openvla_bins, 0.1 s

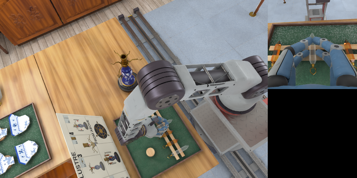R 148 179 1013, 73 -5 68, 45 78 -43, 0, tips 18 -5 147, 18 8 147, -18 16 147, -18 -16 147. Base. Camera 1037, -8 -44 -89

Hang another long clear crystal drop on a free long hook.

128 127 127 128 128 128 0 128 128 128 128 128 128 128 128 128 128 128 128 128 128 128
